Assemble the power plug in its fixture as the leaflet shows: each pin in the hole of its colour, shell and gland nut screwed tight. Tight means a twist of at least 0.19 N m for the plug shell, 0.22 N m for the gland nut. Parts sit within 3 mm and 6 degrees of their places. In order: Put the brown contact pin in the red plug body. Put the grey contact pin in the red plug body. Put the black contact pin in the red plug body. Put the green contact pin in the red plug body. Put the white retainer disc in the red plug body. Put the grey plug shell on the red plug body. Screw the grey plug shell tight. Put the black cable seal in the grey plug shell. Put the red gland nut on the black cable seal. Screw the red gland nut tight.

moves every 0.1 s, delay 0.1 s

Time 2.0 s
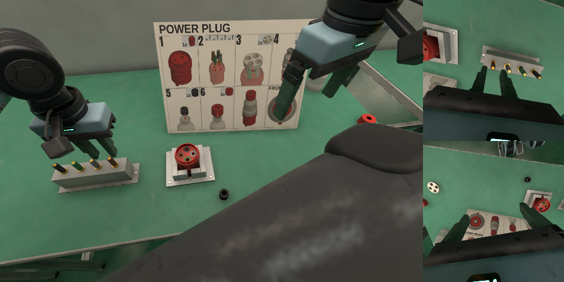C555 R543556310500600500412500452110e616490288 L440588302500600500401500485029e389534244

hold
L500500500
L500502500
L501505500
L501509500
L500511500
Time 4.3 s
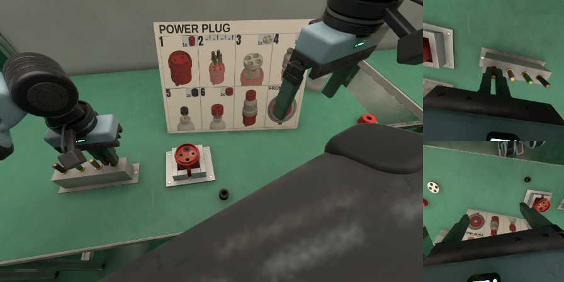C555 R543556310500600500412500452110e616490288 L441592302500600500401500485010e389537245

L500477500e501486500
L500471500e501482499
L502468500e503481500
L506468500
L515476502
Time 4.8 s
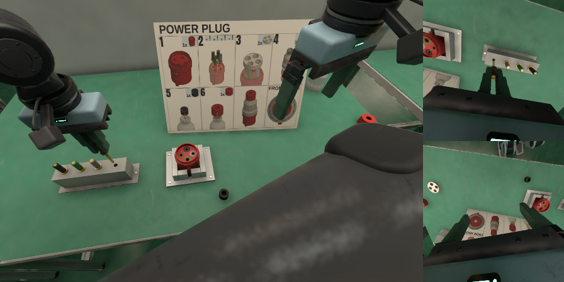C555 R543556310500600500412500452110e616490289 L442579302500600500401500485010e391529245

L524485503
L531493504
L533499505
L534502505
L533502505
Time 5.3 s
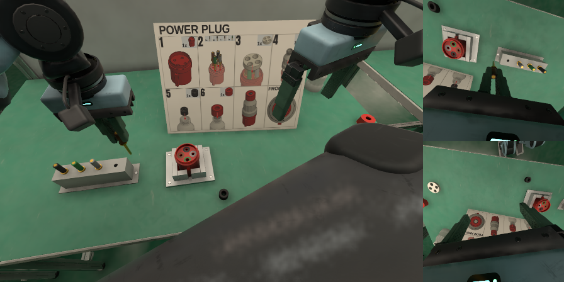C555 R543556310500600500412500452110e616490288 L459575305500600500401500485010e400527254

L533501505e522495515
L533502505
L532502505
L529503505
L524502504
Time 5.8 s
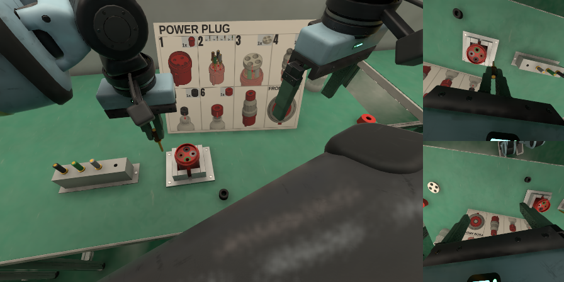C555 R543556310500600500412500452110e616490288 L475576307500600500401500485010e413526262

L520502503
L513502502
L508501501
hold
L501500500
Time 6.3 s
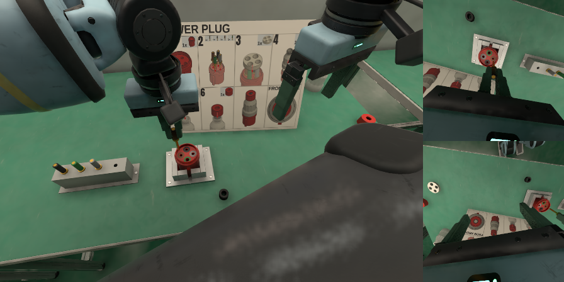C555 R543556310500600500412500452110e616490288 L481577308500600500401500485010e418526264

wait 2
L500501500
L500504500
L500506500
L500506500
L500505500
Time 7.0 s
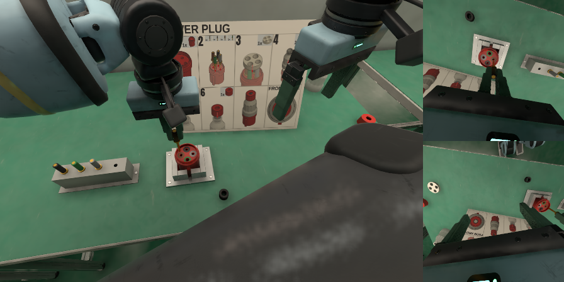C555 R543556310500600500412500452110e616490288 L481579308500600500401500485010e418527265

L500505500
L500505500
L500505500
L500506500
L500505500
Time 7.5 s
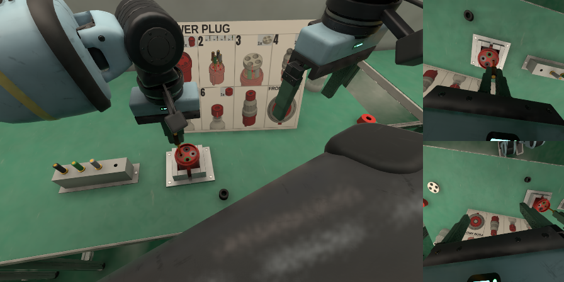C555 R543556310500600500412500452110e616490288 L481582308500600500401500485010e418529265

L500504500
L500503500
L500503500
L500502500
L500502500
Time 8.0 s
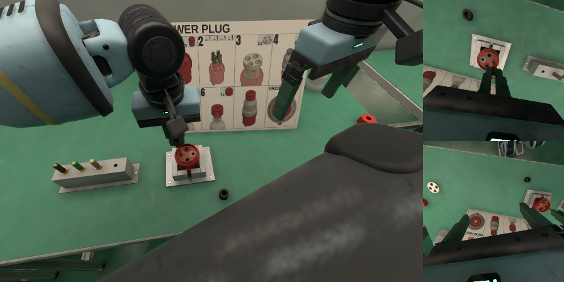C555 R543556310500600500412500452110e616490288 L481584308500600500401500485010e418530265

L500502500
L500502500
L500502500
L500503500
L500504500
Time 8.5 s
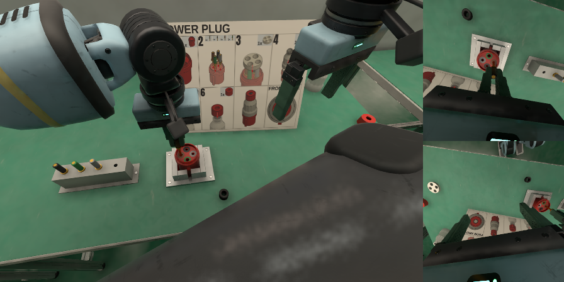C555 R543556310500600500412500452110e616490288 L481585308500600500401500485010e418531265

L500505500
L500506500
L500506500
L500506500
L500506500e500498500
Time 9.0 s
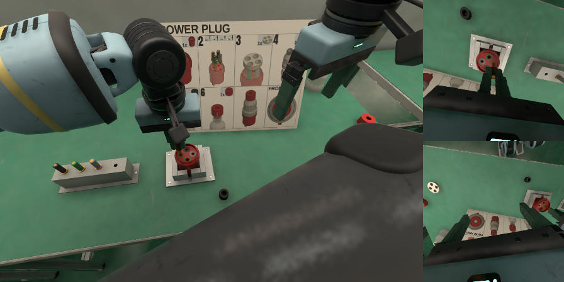C555 R543556310500600500412500452110e616490288 L481588308500600500401500485010e418533265

L500506499e498499499
L500505499
L499505500
L499506501
L499506500
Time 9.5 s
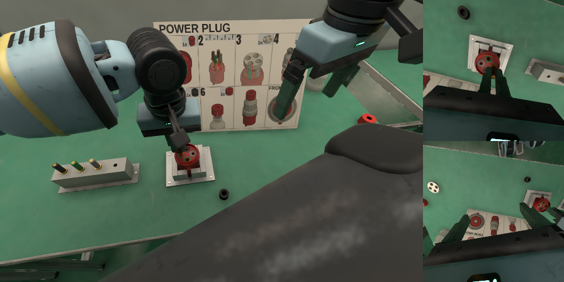C555 R543555310500600500412500452110e616490288 L481591308500600500401500485010e417533265

L500505500
L500504500
L500503500
L500503500
hold
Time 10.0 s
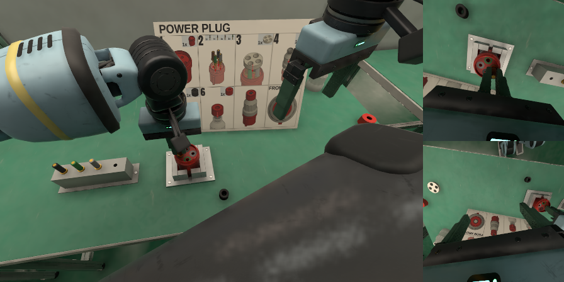C555 R543556310500600500412500452110e616490288 L481593308500600500401500485010e417534265

L500502500
L500502500
L500502500
L500502500
L500502500
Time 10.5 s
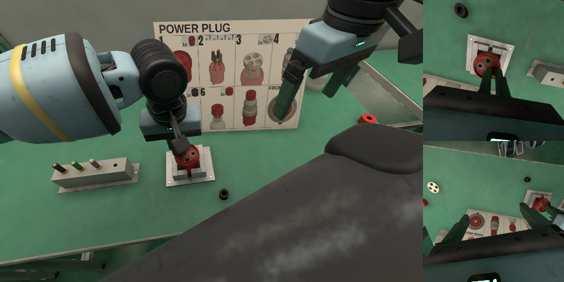C555 R543556310500600500412500452110e616490288 L481594308500600500401500485010e417535265

hold
L500502500
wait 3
L500503500
L500504500
L500505500
hold
hold
L500504500
L501502500
L501500500
L501499500
hold
L500499500
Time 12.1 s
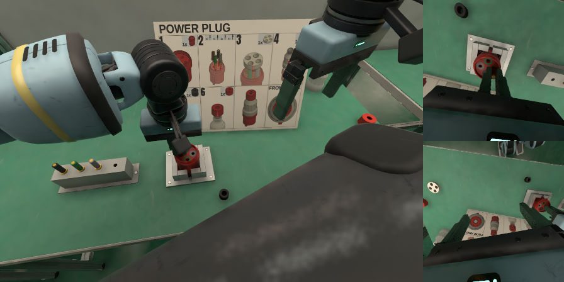C555 R543555310500600500412500452110e616490288 L482594308500600500401500485010e418535265

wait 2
L500502500
L499504500
L499505500
L499507500
L499509500
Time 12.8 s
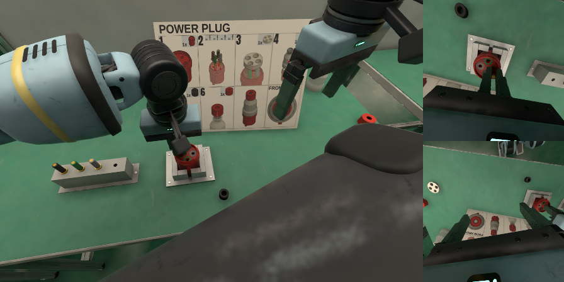C555 R543556310500600500412500452110e616490288 L481594308500600500401500485010e417535265

L499511500
L499513500
L499514500
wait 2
L499510500
L499506500
L499503500
L499500500
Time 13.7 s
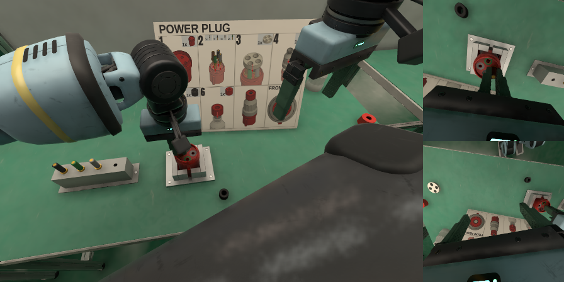C555 R543556310500600500412500452110e616490288 L482594308500600500401500485010e417535265

L499498500
L500497500
hold
hold
hold
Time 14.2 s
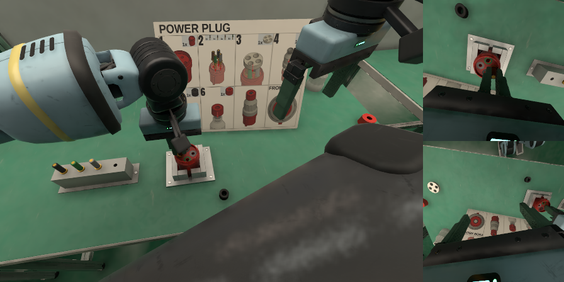C555 R543555310500600500412500452110e616490288 L481593308500600500401500485010e418535265

L500502500
L500504500
hold
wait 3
L500501500500500500516
hold
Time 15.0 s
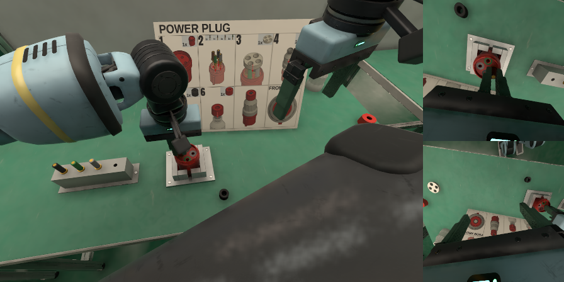C555 R543555310500600500412500452110e616490288 L481594308500600500401500485010e418535265

hold
hold
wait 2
L500498500
L500495500
L500490501
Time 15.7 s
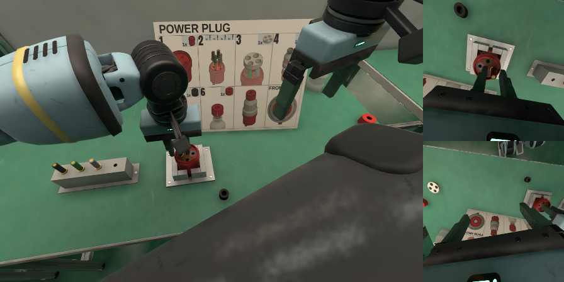C555 R543555310500600500412500452110e616490288 L481593308500600500401500485026e418535265

L499485501e500489499
L498480500e499486498
L494476499e497486497
L485478498e489489493
L475483496e481492489
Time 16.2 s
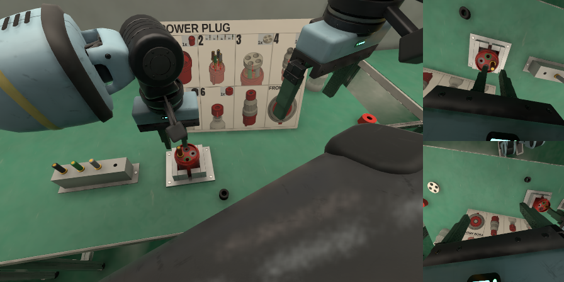C555 R543555310500600500412500452110e616490288 L479583308500600500401500485026e415529263

L468491495e476495486
L465498495
L464500495
L465500495
L465499495
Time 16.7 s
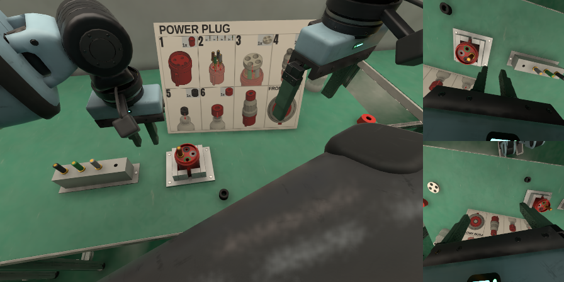C555 R543556310500600500412500452110e616490288 L462581305500600500401500485026e402529255

L465500495
L465500495
L465500495
L465501496e481499480
L466503496
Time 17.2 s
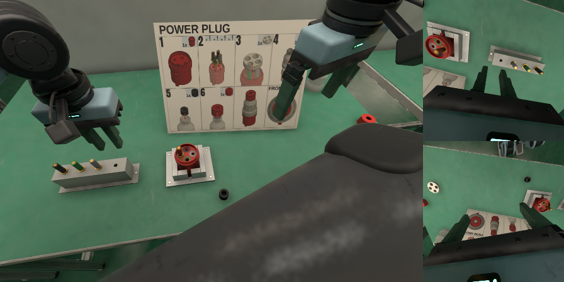C555 R543556310500600500412500452110e616490288 L441580302500600500401500485026e390530244

L471509496
L476518496
L486525496
L496526498
L500523499
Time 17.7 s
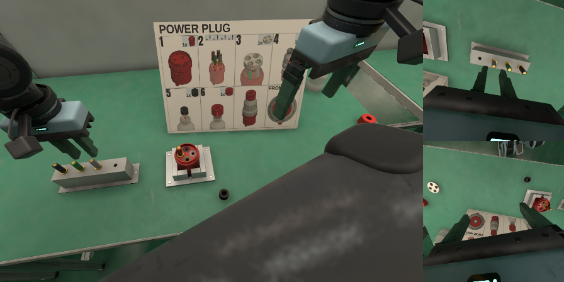C555 R543556310500600500412500452110e617490288 L431589300500600500401500485026e385535239

L501518500
L500512500
L500508500
hold
L500501500
